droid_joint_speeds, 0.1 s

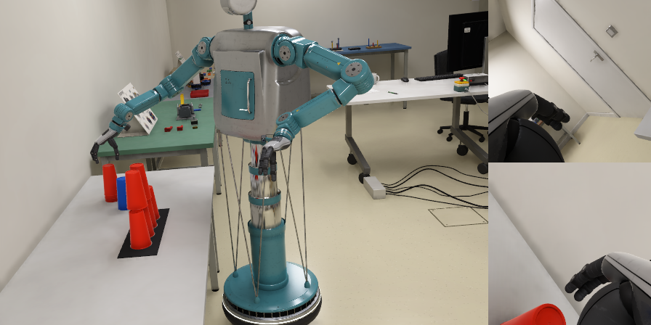R joints 14 56 -23 81 33 -47 43, 467 -516 196, 0 0 -100, 90 -44 0, 72, tips 15 3 125, 21 90 126, 4 90 125. L joints -1 79 -42 124 -25 -66 112, 401 435 293, 45 21 -87, -78 -37 -50, 96, tips 15 12 123, 21 -106 124, 4 -106 125. Torso joints 455. Base. Camera 1474 1516 826, -64 -71 -30, -72 69 -7

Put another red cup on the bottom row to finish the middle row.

[0.07, -0.24, -0.09, -0.37, -0.12, 0.25, -0.09, 0.33, 0.000, 0.010, 0.000, 0.000, -0.010, 0.000, 0.000, -0.012, 0.000, 0.00, 0.00, 0.00, 0.00, 0.00, 0.00, 0.00, 0.00, 0.000, 0.000, 0.000, 0.000, 0.000, 0.000, 0.000, 0.000, 0.000, 0.000, 0.000, 0.000, 0.00]
